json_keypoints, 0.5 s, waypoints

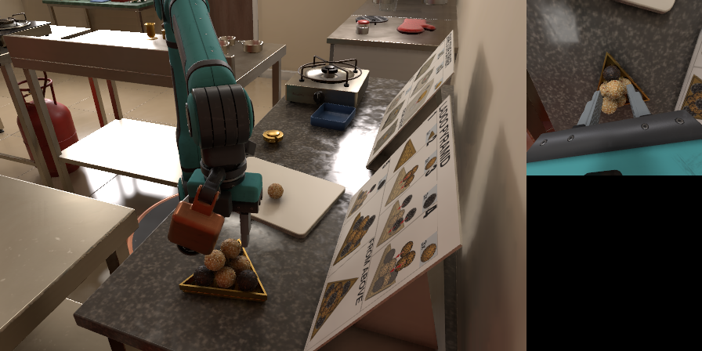R 622 9 78, 0 0 -100, 40 92 0, 44. Camera 1147 -57 528, -82 20 -53, 25 97 -2
{"arm": {"points": [621.8, 9.0, 197.6, 608.7, -20.1, 77.6, 634.3, 38.1, 77.6]}}

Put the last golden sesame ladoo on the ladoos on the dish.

{"arm": {"points": [622.0, 9.8, 213.0, 608.9, -19.3, 93.0, 634.4, 38.9, 92.9]}}
